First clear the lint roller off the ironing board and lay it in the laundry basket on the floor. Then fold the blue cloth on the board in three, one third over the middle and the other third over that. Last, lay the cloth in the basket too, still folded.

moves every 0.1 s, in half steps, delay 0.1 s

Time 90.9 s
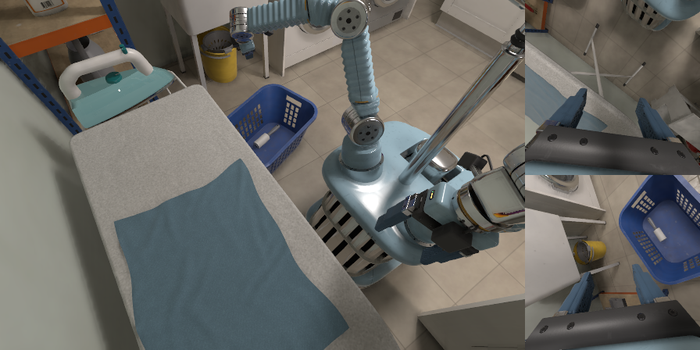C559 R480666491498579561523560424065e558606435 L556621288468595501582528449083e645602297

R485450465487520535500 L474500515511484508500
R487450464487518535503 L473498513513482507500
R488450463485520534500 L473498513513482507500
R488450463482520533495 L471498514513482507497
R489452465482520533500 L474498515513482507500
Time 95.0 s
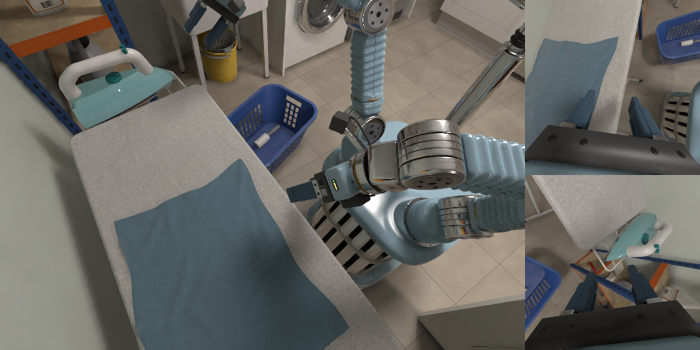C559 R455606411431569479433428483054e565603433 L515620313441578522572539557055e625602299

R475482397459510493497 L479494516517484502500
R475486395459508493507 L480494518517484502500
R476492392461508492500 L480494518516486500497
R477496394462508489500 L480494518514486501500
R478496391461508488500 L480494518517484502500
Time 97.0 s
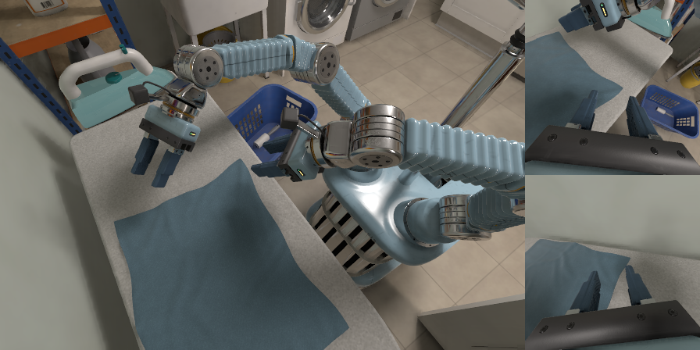C559 R442616316454553429416500555043e530615399 L496617328429564529537499593044e615603303

L503498501
hold
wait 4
R504498503
L501496502
hold
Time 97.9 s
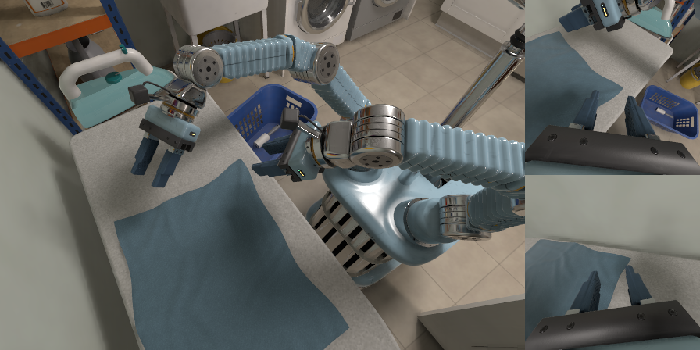C559 R442616317454553429416500554043e530615399 L496617328429564529537499593044e615603303

hold
hold
R497504490 L490500503
R490512478 L474506507
R482522464 L458516512
R477528458 L451524514
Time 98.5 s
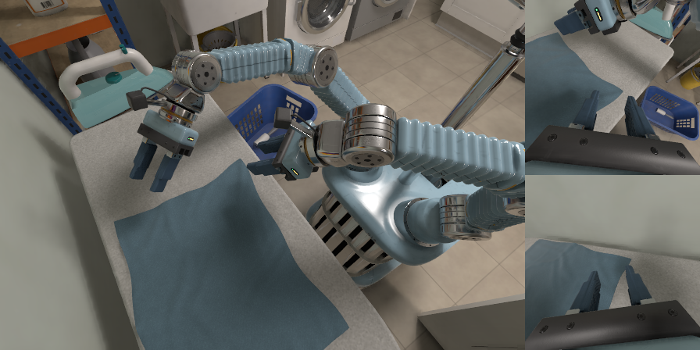C559 R440619313454553429416500554043e528617396 L491619329429564529537499593044e610604304

R477534455502500499500 L449532515
R478538457 L451538514
R480542461 L457542513
R481544467 L466544512
R486538476 L478538510
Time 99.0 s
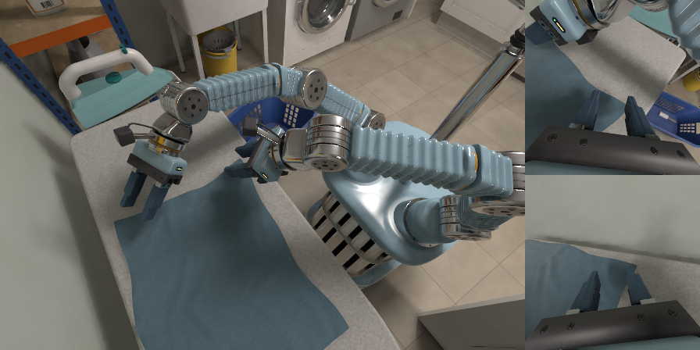C559 R434630303454554429416500554043e522625386 L480629333429564529537499593044e600607307

R493526483 L490528506
R498512492 L497514504
R501502497
hold
hold
hold
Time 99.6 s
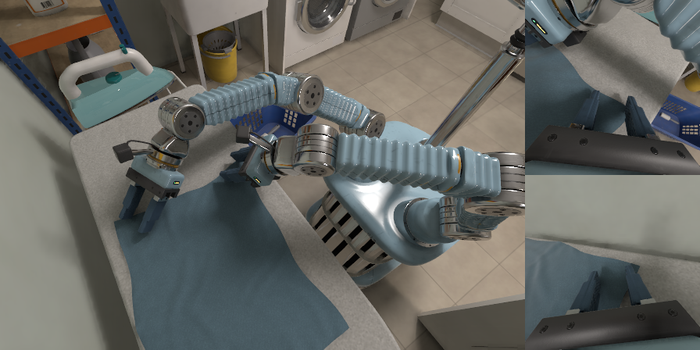C559 R433634301454554429416500554043e521627385 L478633334429564529537499593044e599608307

hold
R503500498 L503500498
R505504497 L503504498
R503506498 L503506498
R503504501 L502506499
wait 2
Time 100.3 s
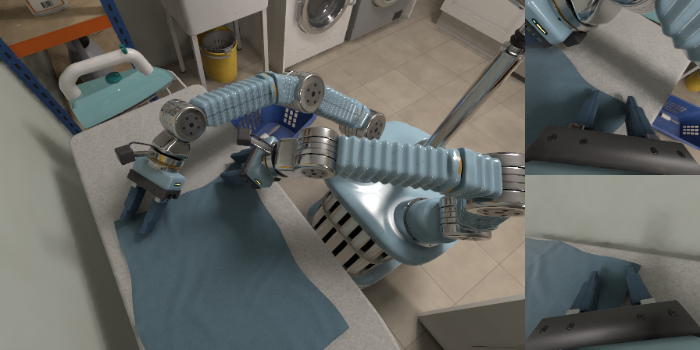C559 R433635300454553429416500554043e521626386 L478634333429564529537499593044e599608306

R503502498502500499493 L501502497499500498492
R507502496502500499490 L500502496499500498490
R509502495 L501504493
R510502494502500499490 L500502491499500498490
R510502494 L499502489497500499490
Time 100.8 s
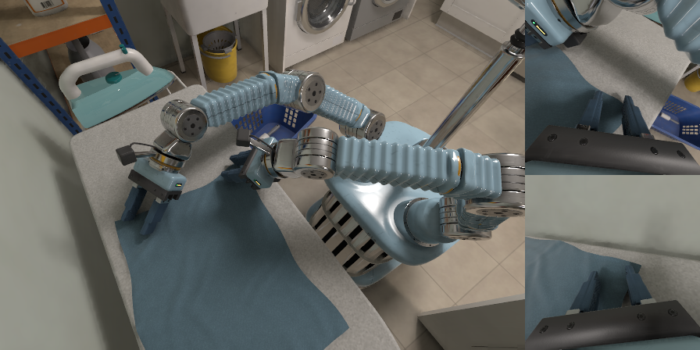C559 R434635300454554429416499555044e522625386 L478634333429564529537499593025e599608306

R510502494 L499502489498500501496
R509502495499500498490 L499502489
R509502495499500498490 L499502489499500498494
R509502495502500499490 L500502491499500498500
R509502495502500499490 L500502491499500498495
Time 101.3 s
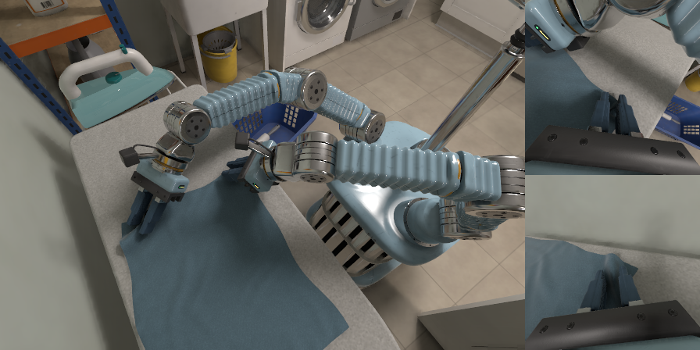C559 R435635299454553429416500555017e523624387 L477634331429564529538499593016e598608306

R510502494502498499492 L499502489
R511502496499498498493 L497502490500500500496
R510502494 L497502490
R509502495502500499500 L498502492497500499504
R506502494
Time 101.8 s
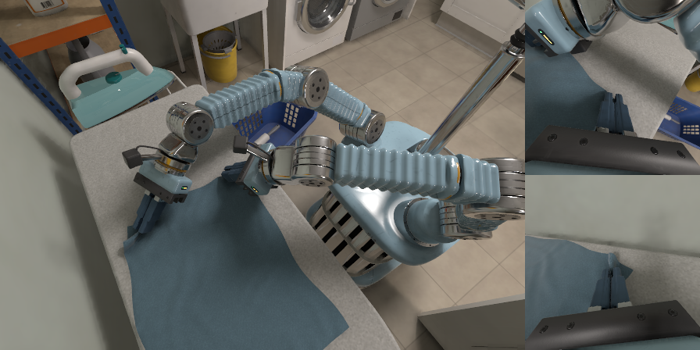C559 R436635298454553429416500554006e524623387 L477634329429564529538499593004e597609305

hold
L501502497500500500497
R503502498500500500495
hold
R505502497 L501502497
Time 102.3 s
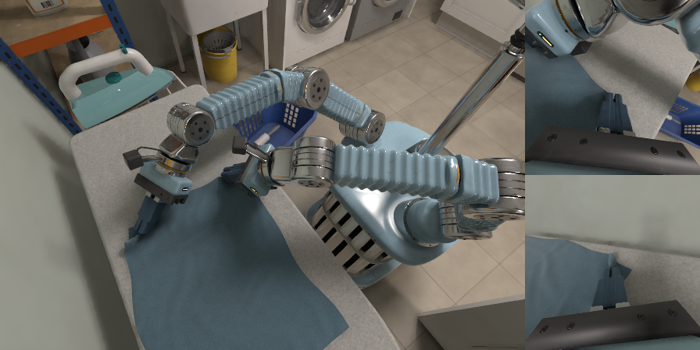C559 R437635298453553429416499555002e524623387 L476634329429564529538500593002e597609305

hold
hold
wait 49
R503486496499498498500 L504480495
R504468495497498502500 L507458492
R509458491493500504500 L511446487
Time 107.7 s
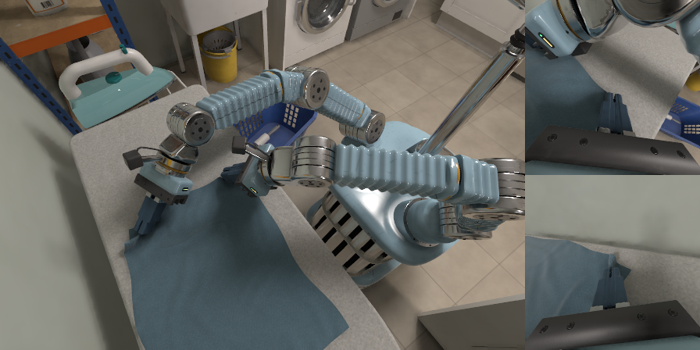C559 R437633297454553428416500554002e524624386 L477631328429564529538499593002e597609305

R513458486494500506500 L515450482
R515464478493500504500 L518454471
R519468473491500505500 L522458465
R523470471491500505500 L526462460
R525472467492500507500 L527464455
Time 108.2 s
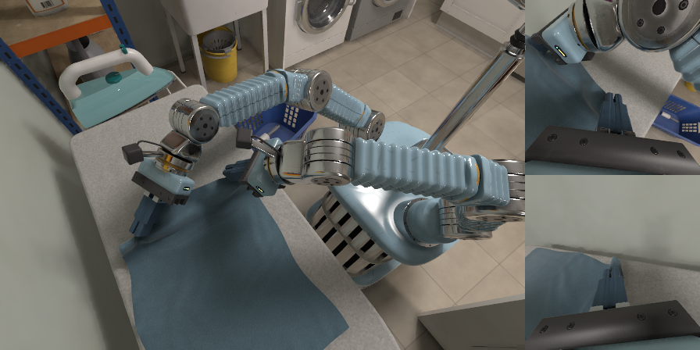C559 R440624292452546425416500554002e526622384 L481621321429564529538500593002e599609304

R527476462 L531470448
R529478461495500503500 L533474445
R531484457497500502500 L537480443
R529488458497500502500 L534486446
R520494470 L523492464
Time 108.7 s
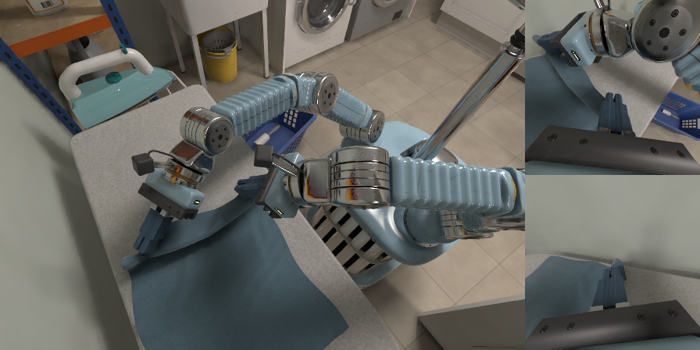C559 R447620282451542424416500554002e529622378 L488615307429564529538500593002e604607298

hold
hold
hold
hold
R509486492495500503500 L511482487
R517476481491500508500 L519468473
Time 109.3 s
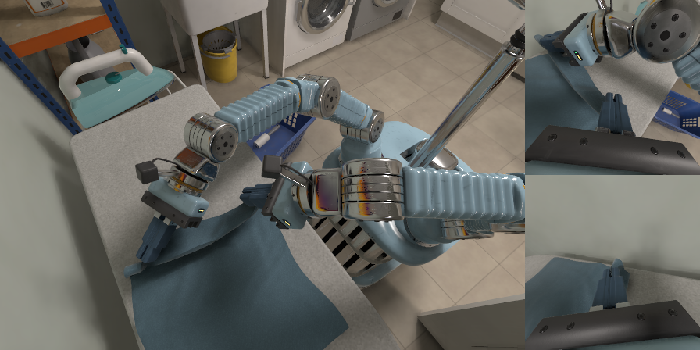C559 R448620280451542424416500554002e530622378 L489615306429564529538500593002e605607298

R526474472491500508500 L526466460501502502500
R527484466 L528480459501506502500
R525500463 L529498454502506503500
R523512460502500499500 L529512454502508503500
R521522463505500497500 L529528454502508503500
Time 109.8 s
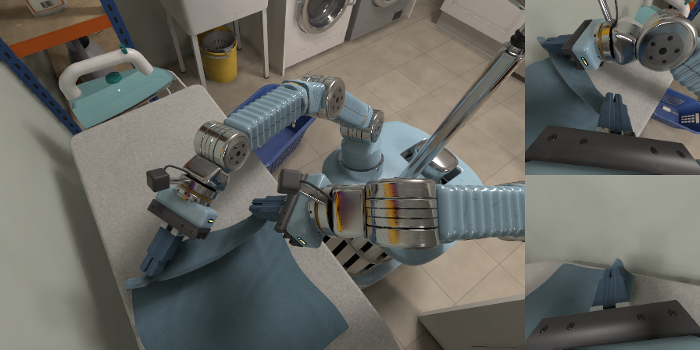C559 R453618272449536422416500554002e533622373 L495611295429563532541499591002e609608293

R520528466507500496500 L528540457501508502500
R518532471509500495500 L527552462501508502500
R519536476510500494500 L523556467502508503500
R514536481510500494500 L517556472502508503500
R512536484510500494500 L513552479502508503500
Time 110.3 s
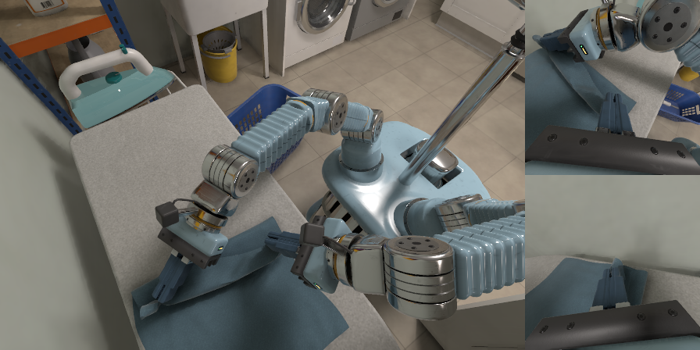C559 R457626264451544425416500554002e534626366 L501623285430560538547499588002e617607288

R507528492508500493500 L511542487501508502500
R504518495506500494500 L508528493501506502500
R504508500 L504512500501504502500
R503502501
hold
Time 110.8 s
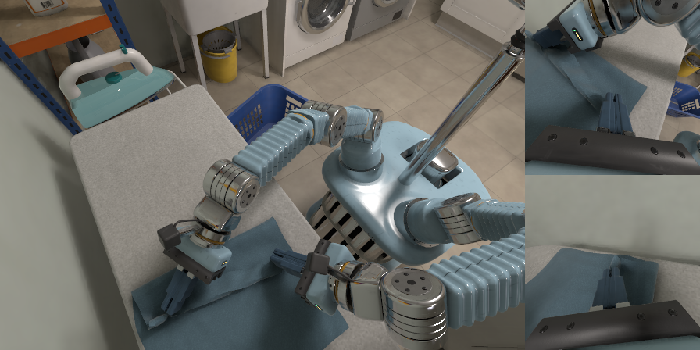C559 R458632262453550427416500554002e533629362 L503631282431558542551499586002e619608286

hold
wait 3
R500496504 L499496503
hold
L500498504
hold
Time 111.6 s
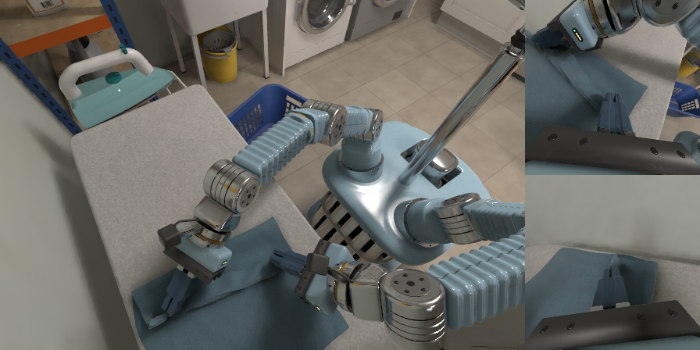C559 R458631262453550427416500554002e533629363 L503631282431558542551499586002e618608286

hold
hold
R504504500500498500515 L503502501498502501508
R508510498500496500518 L505508502497504499516
R517508493500494500500 L513508499499506498500
R524502489500492500500 L520504495
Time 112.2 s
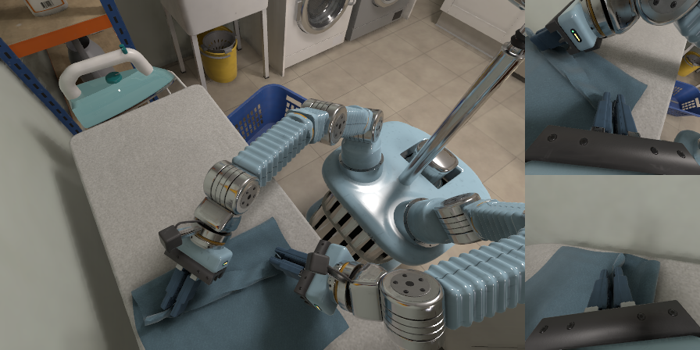C559 R459633261454550426415500553020e533628363 L503632283432559543553500585018e619608285

R532500484500490500500 L526500490
R538500481502488499500 L530498488500502500500
R541498479500488500500 L531496485
R541498479500490500500 L529496486
R539498483500490500500 L529496486
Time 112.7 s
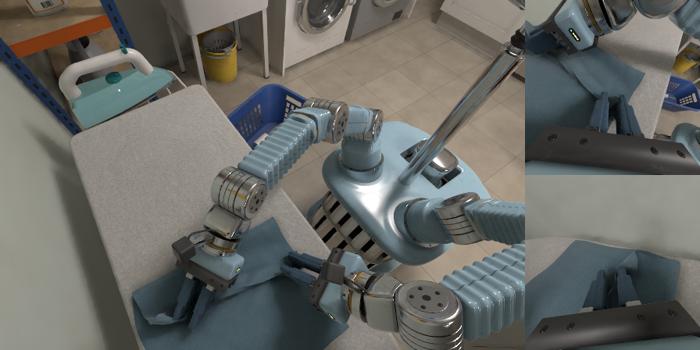C559 R467634256461550423411500545020e535627363 L510633279433559545555499584018e623607285

R538492486500490500504 L528494484500500500506
R537478497498492501500 L525478484499498498500
R538458511498494501509 L520460482498496497511
R537434534 L515434478495490496500
R539422549500498500504 L509422475495488496504
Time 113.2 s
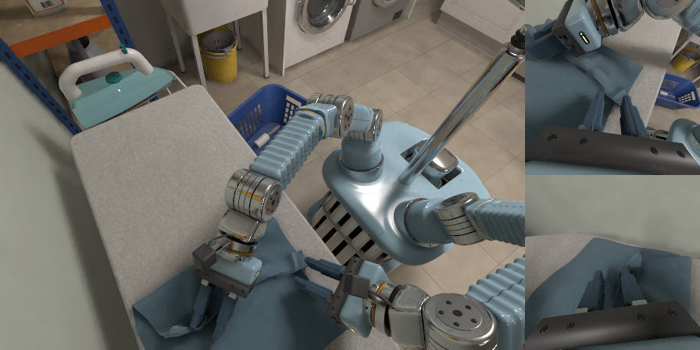C559 R476629255466550420408500539030e538622366 L516628274432560543553499585030e626607286

R534428557 L504428479498488497500
R523448549 L502450483498488497500
R512472530 L501474493
hold
L501496502
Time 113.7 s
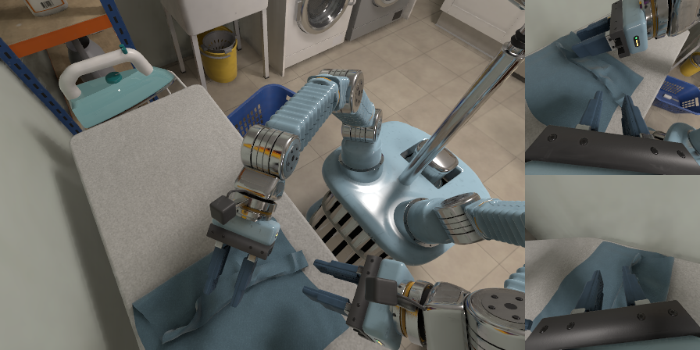C559 R482616265466550420408500539034e542615374 L516616270431563535545500589034e623607286

hold
hold
R510498522502498499503 L505502493500496500503
R520500544505496497494 L510508481499492498493
R533502571510496497500 L516516468499488498500
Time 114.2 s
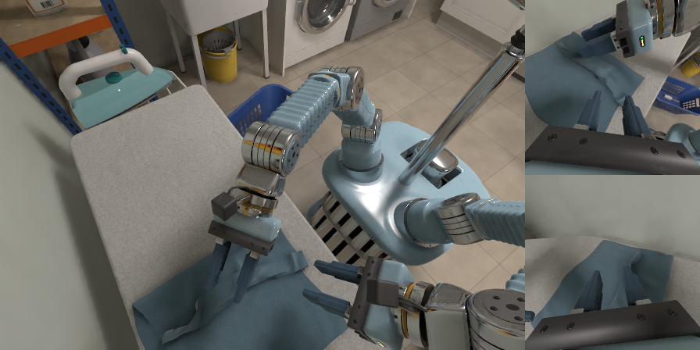C559 R484616269467551421408500538031e543613379 L517617268430563534543500590036e624607286

R540512583511494496492 L519524464499486498488
R544520590515492494500 L516536463499484498500
R543532588517490493500 L511542471498486497500
R540548579518492495500 L506548478498488497500
R534560568514494497500 L503548485498490497500
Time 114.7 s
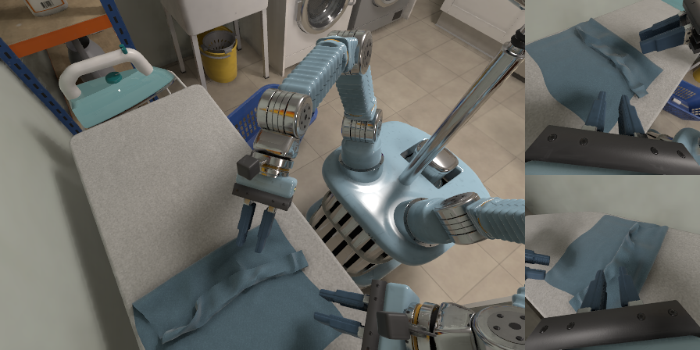C559 R494623289474561425405500532023e549605399 L520626260428565525533499595024e629606287

R524556551510496497500 L502538492
R517546534507498496500 L502528495499496498500
R509532516 L502520499
R506522506 L503516501
R504512503 L501510502
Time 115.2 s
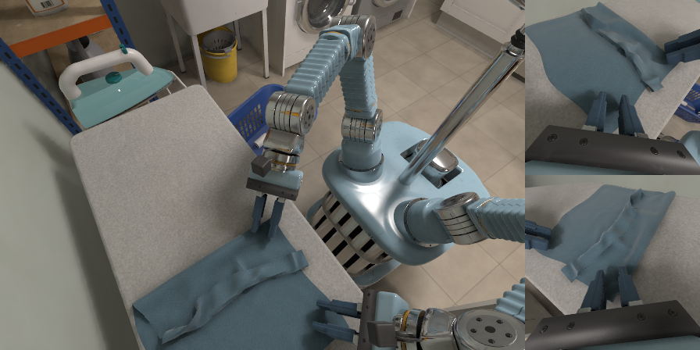C559 R497634296476565428405500531023e551603406 L520634258428566522529500596024e631606287

R503506501 L501506502
hold
R500504500
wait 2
R504502503 L503502505
R506502506 L507504508
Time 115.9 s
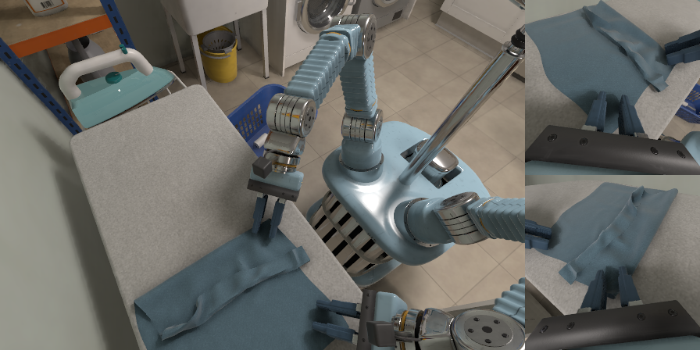C559 R498635296476565428405500531023e552603406 L520634258428565522529500596024e631606287

R511502512 L510502513
R516502516 L514502517
R518502520 L517502522
R519502521 L518502524
R519502521 L518502524
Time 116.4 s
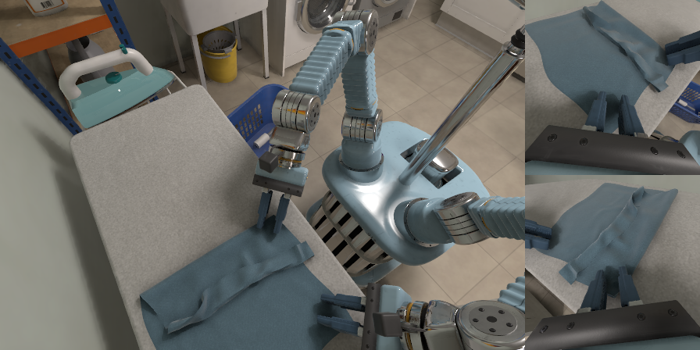C559 R501635299476565427405500531024e554602411 L523634262427565522529500596024e635604289

R520502523 L520502523
R519502521 L520502523
R518502520 L519502521
R516502516 L515502519
R514502513 L513502515
